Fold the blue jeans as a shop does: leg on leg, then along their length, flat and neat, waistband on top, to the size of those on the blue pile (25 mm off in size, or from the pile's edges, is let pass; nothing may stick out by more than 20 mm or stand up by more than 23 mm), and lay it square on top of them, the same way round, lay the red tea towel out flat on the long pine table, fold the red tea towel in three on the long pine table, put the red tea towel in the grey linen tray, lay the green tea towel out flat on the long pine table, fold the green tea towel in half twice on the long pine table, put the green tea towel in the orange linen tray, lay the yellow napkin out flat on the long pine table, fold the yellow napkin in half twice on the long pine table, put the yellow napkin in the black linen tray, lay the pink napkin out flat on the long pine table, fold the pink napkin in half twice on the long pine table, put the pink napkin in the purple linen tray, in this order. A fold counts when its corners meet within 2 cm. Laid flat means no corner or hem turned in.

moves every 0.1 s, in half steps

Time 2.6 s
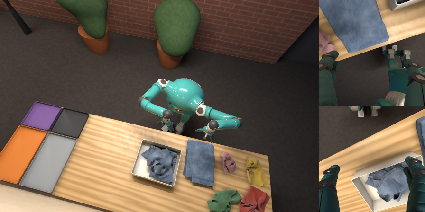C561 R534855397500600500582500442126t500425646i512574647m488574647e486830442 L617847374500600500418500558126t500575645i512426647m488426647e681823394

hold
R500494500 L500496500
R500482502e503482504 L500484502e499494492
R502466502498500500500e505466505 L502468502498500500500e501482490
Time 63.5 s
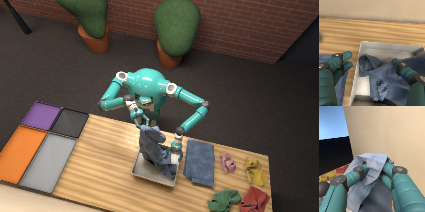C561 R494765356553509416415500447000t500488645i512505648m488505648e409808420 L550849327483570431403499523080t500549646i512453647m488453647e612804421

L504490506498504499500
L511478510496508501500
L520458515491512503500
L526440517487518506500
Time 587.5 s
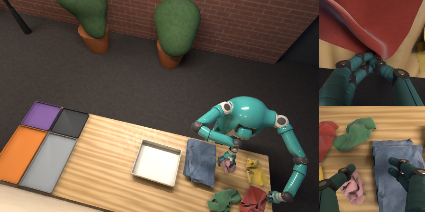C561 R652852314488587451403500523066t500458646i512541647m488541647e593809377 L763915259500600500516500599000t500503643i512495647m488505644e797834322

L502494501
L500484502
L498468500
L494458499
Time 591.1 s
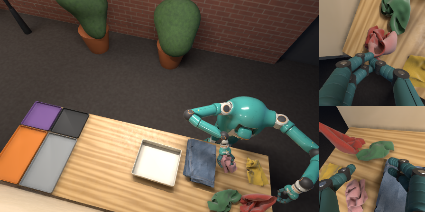C561 R651842315521562425402514484066t500458646i512541647m488541647e580810403 L736839256471588462484535592000t500503643i512496647m488505644e807802327

R499488502484484494500 L492406508484494520500e524470521
R498488500484484494500 L487406507484494520500
R496488501484484496500 L483406506484492520500
R496488501484484496500 L485408506484492520500
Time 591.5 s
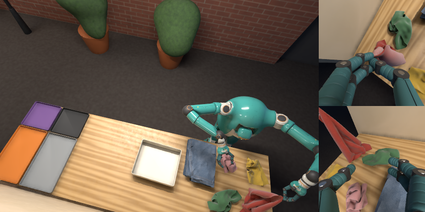C561 R651839315533552421406515471066t500458646i512541647m488541647e578809412 L733818257461577450473542587000t500502643i512496646m488505644e811797331

R498486500484484494500 L489406505484494518500
R498486500484484494500 L491406506487496515500t500483489i500512493
R498486500484484494500 L492406508489496513500
R498488500484484494500 L490406511491496513500
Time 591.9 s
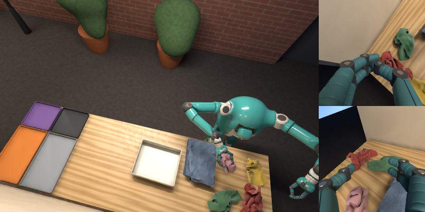C561 R651836315544541420411515458066t500458646i512541647m488541647e577808419 L731797258454567442465547581000t500499642i512506642m488505644e811791333

R496488501484482494500 L489402513491498513500t500502501i500494503m500495501
R496490501484482494500 L490406517491498513500
R498488500484484496500 L490412519492496510500
R500490500487488497500 L494428516494498508500t500495497i500501499m500502498
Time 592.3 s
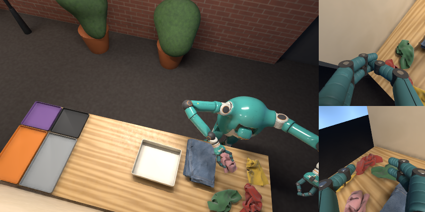C561 R651833316556530422417513446066t500458646i512541647m488541647e577806423 L728777262450559437460549578000t500500643i512503644m488502644e809785334

R498492499489492497500 L496444516494498508500t500493496i500504498m500505497
R497494497491492496500 L499454515496498507500t500491495i500505497m500506497e500480510
R498492499491492498500e495528503 L500452516496498507500t500489494i500506496m500508496
R498492500491488498500e491560504 L497446521496498507500t500490495i500505497m500507497
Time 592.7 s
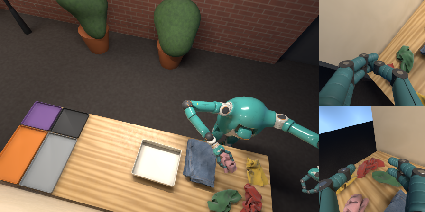C561 R651831315560523424420511441066t500458646i512541647m488541647e577808423 L728766265448555434456549575000t500499642i512504643m488502643e808781336

R499490502489486497500 L490438527494498508500t500492495i500504498m500506497
R499486502486486495500 L485430532493500506500t500494496i500503499m500505498
R496498501486486493500 L485440530499500502500t500495497i500502499m500503498
R496486499482484494500 L484420543t500494497i500503499m500504498
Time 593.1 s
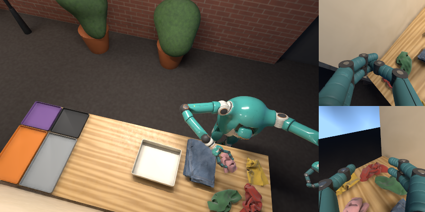C561 R650829316569513429428507431066t500458646i512541647m488541647e576825424 L725751272446550432454550574000t500499642i512504643m488502644e804775338

R496486501482484494500 L484418551t500493496i500503498m500505497
R499486502484484494500 L485426555i500504498m500505498
R500488502486486495500 L486440553t500494497i500502499m500504499
R500492500489490497500 L488454544t500494496i500503498m500505498
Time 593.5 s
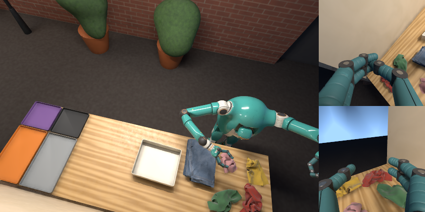C561 R650825316577503436436501423066t500458646i512541647m488541647e578842421 L722736284446550432454550574000t500499642i512504643m488502644e797765342

R500494498493492498500 L489468531t500495497i500502499m500503498
R500496500496494499500 L493480520t500497498i500501500m500502499
L498490509t500494497i500503499m500504498
L500498502t500493496i500504498m500505498
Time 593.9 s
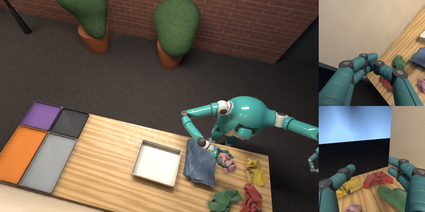C561 R650825316579500438438500421066t500458646i512541647m488541647e579847420 L721732287446550432454550574000t500499642i512504643m488502644e795762344

Lt500494497i500502498m500504498
Lt500496498i500501499m500503499
hold
Lt500494497i500503499m500504498
Lt500495497i500502499
Lt500496498i500501500m500503499
Lt500497498m500502499
E503494
Lt500499499i500499500m500501500 E511472
Lt500497498i500501499m500502499 E524439
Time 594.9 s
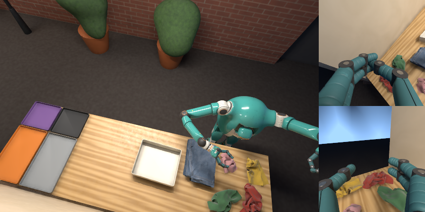C561 R650825316579500438438500421066t500458646i512541647m488541647e579847420 L721732287446550432454550574000t500500642i512503644m488502644e795762344

Lt500496498m500503499 E537406
Lt500494497i500503499m500504498 E546384
Lt500493496i500503498m500505497 E549379
Lt500495497i500502499m500503498 E544392
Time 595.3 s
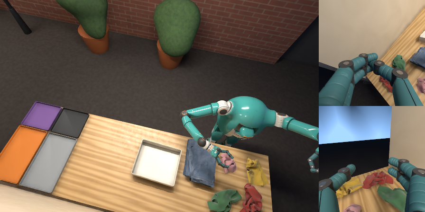C561 R650825316579500438438500421066t500458646i512541647m488541647e579847420 L721732287446550432454550574000t500499642i512503643m488502644e795762344

Lt500496498i500501499m500502499 E532421
Lt500493496i500503498m500505498
Li500504498
hold
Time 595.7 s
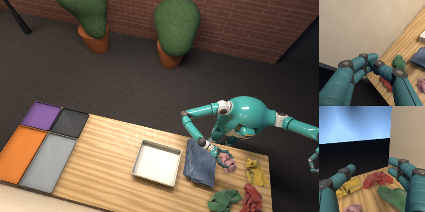C561 R650825316579500438438500421066t500458646i512541647m488541647e579847420 L721732287446550432454550574000t500499642i512503643m488502644e795762344

Lt500494497i500503499m500504498
Lt500495497i500502499
Lt500496498m500503499
Lt500497498i500501499m500502499
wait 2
Lt500493496i500503498m500505497
Lt500492495i500505498m500506497
Lt500491495
Lt500491495i500505498m500507497
Lt500493496i500504498m500505498
Lt500495498i500502499m500503499
Lt500496498i500501499
Lt500497498i500500499m500502499
Lt500500499i500498501m500499500
Lt500497498i500501500m500502499
Lt500491495i500506498m500507497
Lt500490494i500507496m500508496
Lt500494496i500503498m500505498
Lt500497498i500500499m500502499
Lt500494497i500502499m500504498
Lt500491495i500505498m500506497
Lt500490494i500506497m500507496
Lt500494497i500503499m500504498
Lt500495497i500502499
hold
Lt500495498i500501499m500503499
Lt500495497i500502499
Li500501499
Lt500498499i500499500m500501500
Lt500497498i500501500m500502499
Lt500495497i500502499m500503498
Lt500496497i500502499
Lm500503499
Lt500493496i500504498m500505498
Lt500490494i500506496m500508496
Lt500491495i500505497m500507497
Lm500506497
Lm500506497
Li500504498
L502510498502498500500t500501499i500495501m500496500
L504526496502496500500t500524504i500474505m500480504
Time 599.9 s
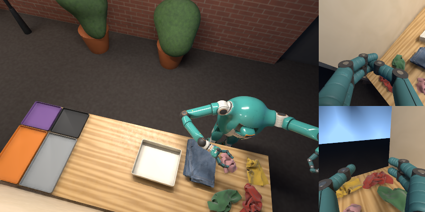C561 R650825316579500438438500421066t500458646i512541647m488541647e579847420 L721734287447551432453549573000t500500642i512502643m488501643e795762344

L508546492504492502500t500544504i500460505m500457504
L511562489506490502500t500543505i500454504m500452503
L513578487508488502500t500532501
L515592487510486503500t500515499i500481499m500483499
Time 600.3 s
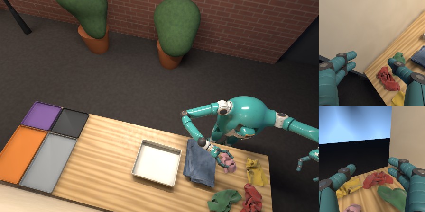C561 R650825316579500438438500421066t500458646i512541647m488541647e579847420 L724749285452553430446545571069t500543646i512459647m488456647e802768342

L517600483512484505500t500508499i500491499
L519604479512484505500
L517602479510484503500
L517596483510484503500
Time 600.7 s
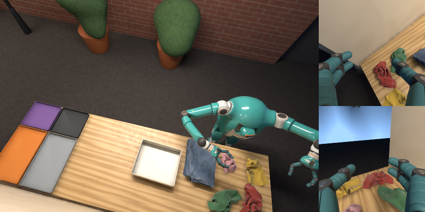C561 R650825316579500438438500421066t500458646i512541647m488541647e579847420 L727771281459557429436538567079t500549645i512453647m488453647e811777341

L515594485512484503500
L513596485512484503500
L513602481510484505500e522528499
L517604479510484505500e524528499
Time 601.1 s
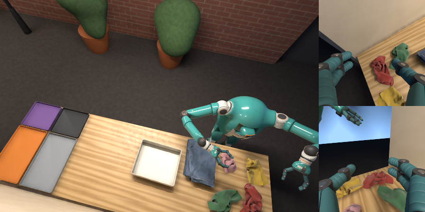C561 R650825316579500438438500421066t500458646i512541647m488541647e579847420 L731793277466561429427531561079t500549645i512452647m488453647e816784340

L517604479512484505500e516530495
L515602479512484503500e509532490
R500494500 L513592481512482505500e506526492
L515606479516480507500e503530486
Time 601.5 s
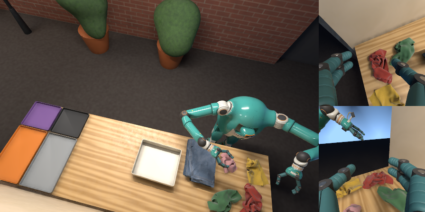C561 R650825316579500438438500421066t500458646i512541647m488541647e579847420 L734815272473567431419523554079t500549645i512452647m488453647e819790339

L513604477516478507500
L511594477516478507500
L507596476516480507500
L506602474516480507500
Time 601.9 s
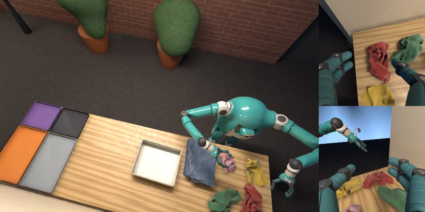C561 R650825316579500438438500421066t500458646i512541647m488541647e579847419 L737837267480573435410512542079t500549645i512452647m488453647e818798335

L508602472515478509500
L510602473515478509500
L511594477514480507500e485534485
L509580481510484505500
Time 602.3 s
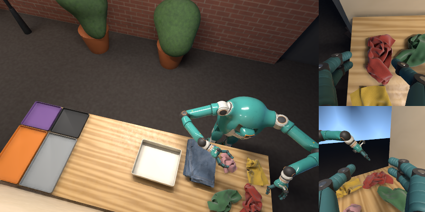C561 R650824316579500438438500421066t500458646i512541647m488541647e579847419 L739858262485579441404503528079t500549645i512452647m488453647e815806330

L507556484508488504500
L505544488508492502500
L502518492
L500506498500498500500
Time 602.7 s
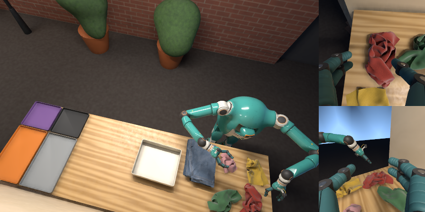C561 R650825316579500438438500421066t500458646i512541647m488541647e579847419 L740865260486581443403500524079t500549645i512452647m488453647e813810329

L500500500
hold
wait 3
L500498500
hold
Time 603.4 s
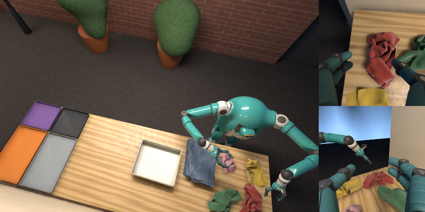C561 R650825316579500438438500421066t500458646i512541647m488541647e579847419 L740865260487581443403500523079t500549645i512452647m488453647e813810329

hold
hold
L498502502502502498500t500492500i500507500m500506500
L494506504506506496500t500487500i500512500m500511500
L490514507508512494500i500512500m500511500
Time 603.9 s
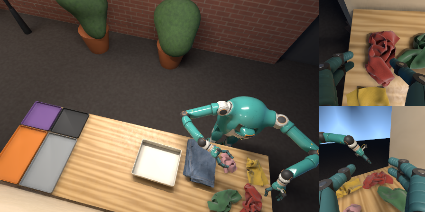C561 R650825316579500438438500421066t500458646i512541647m488541647e579847419 L739866260487582445403501525068t500542645i512458647m488458647e812810328

L489522509510516493500t500494500i500506500m500506500
L489528513515520491500t500493499i500506499m500506499
L487532515517524489500t500497500i500503500m500503500
L487536517517526487500t500493499i500506499m500506499
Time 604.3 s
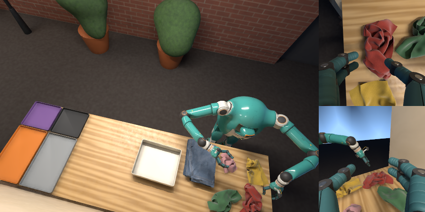C561 R650825316579500438438500421066t500458646i512541647m488541647e579847419 L737871263485588455408504539051t500533645i512466646m488466647e810812326

L487536517517526487500t500484497i500513498m500513498
L483534515517526487500t500497500i500503500m500503500
L483534515519524487500t500505501i500498501m500498501
L483534517519524487500t500509502
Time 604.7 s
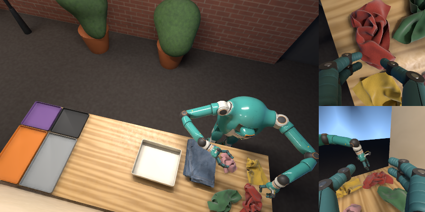C561 R650825316579500438438500421066t500458646i512541647m488541647e579847419 L733879267487595470418507557039t500528645i512472646m488471646e804814323

L483532517517524489500
L483534517517526489500m500499500
L485536517517526487500
L485538517517524487500
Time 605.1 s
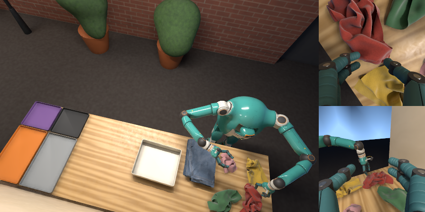C561 R650825316579500438438500421066t500458646i512541647m488541647e579847419 L730887271491598485431505572047t500532646i512469647m488469647e796818321

L485536515517524487500
L487532513515522489500
L489526511513518491500
L491518510508512492500
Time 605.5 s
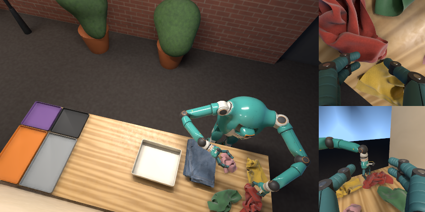C561 R650825316579500438438500421066t500458646i512541647m488541647e579847419 L727894274498600497444501583047t500532646i512469647m488469647e788822318

L492512508506508496500
L496506502
hold
L500500500500500500500
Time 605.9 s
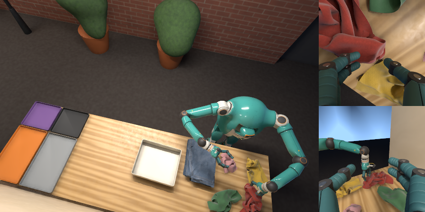C561 R650825316579500438438500421066t500458646i512541647m488541647e579847419 L726896275500600500447500585047t500532646i512469647m488469647e786823318

L500500500
hold
L500506496
L500514492
L501524490
L500532492500498500500
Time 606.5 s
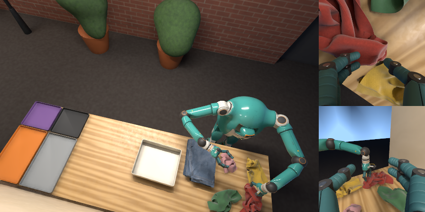C561 R650825316579500438438500421066t500458646i512541647m488541647e579847419 L726899274500600500447500585047t500532646i512469647m488469647e785825318

L500536494
L500534496500498500500
L502534498
L502534500
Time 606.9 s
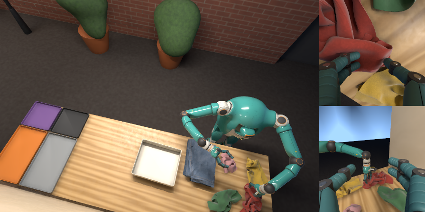C561 R650825316579500438438500421066t500458646i512541647m488541647e579847419 L726906273500600501446499584047t500532646i512469647m488469647e783829318

L500526498
L500518498
L500510500
hold
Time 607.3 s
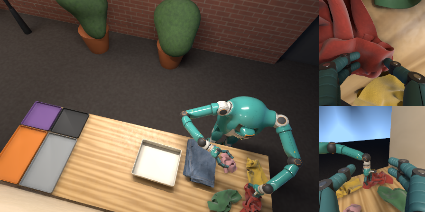C561 R650825316579500438438500421066t500458646i512541647m488541647e579847419 L727910273500600501446499584047t500532646i512469647m488469647e782831318

hold
hold
L500502500
L500504500
L500506500
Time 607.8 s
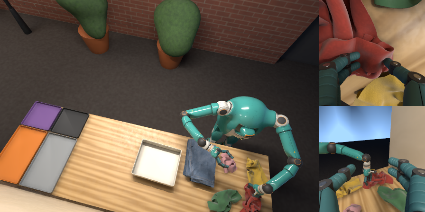C561 R650825316579500438438500421066t500458646i512541647m488541647e579847419 L727911273500600500446500584047t500532646i512469647m488469647e782832318

hold
L500504500
L500504500
L500506500m500499500
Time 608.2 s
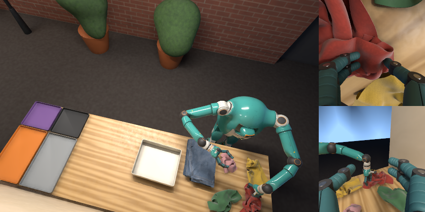C561 R650825316579500438438500421066t500458646i512541647m488541647e579847419 L727912273500600500446500584047t500532646i512469647m488469647e782832318

hold
L500504500
hold
Lt500501500
L500502500
hold
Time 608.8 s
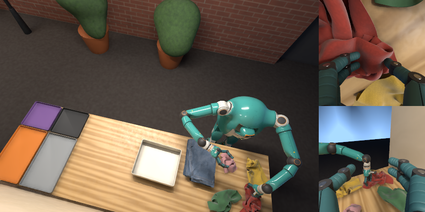C561 R650825316579500438438500421066t500458646i512541647m488541647e579847419 L727913273500600500446500584048t500533646i512469647m488468647e782832318

Li500499500
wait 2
L500502500
hold
L500504500
hold
L500504500
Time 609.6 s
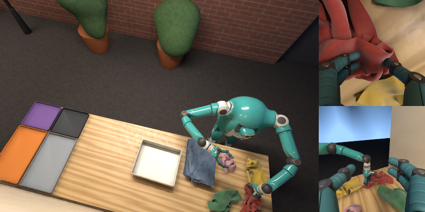C561 R650825316579500438438500421066t500458646i512541647m488541647e579847419 L727913273500600500446500584048t500533646i512468647m488468647e782833318

hold
hold
Lt500499500
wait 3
L500502498
hold
L500504500
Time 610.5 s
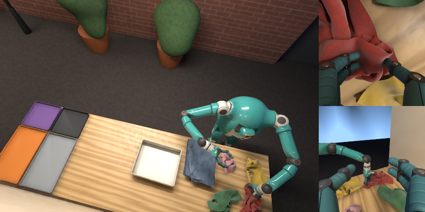C561 R650825316579500438438500421066t500458646i512541647m488541647e579847419 L727913273500600500446500584048t500533646i512468647m488468647e781833318

L500504500
hold
L500504500
hold
